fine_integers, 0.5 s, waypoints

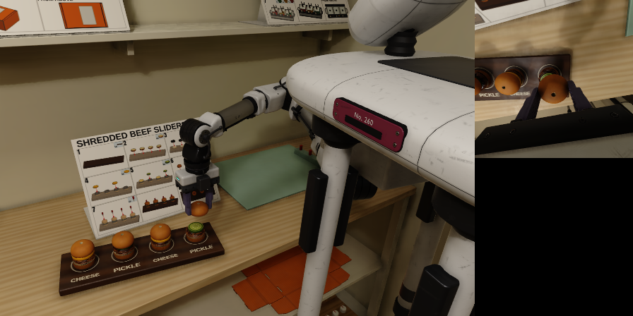R 458 321 117, -1 0 -100, 21 -98 0, 54. Base. Camera -354 518 673, 84 -32 -43, -35 -94 2
45765,32141,11744,-31230,-3355,93,5350,0,0,0

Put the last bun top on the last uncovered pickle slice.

45157,33365,10812,-31215,-3380,-90,5059,23,-5,0
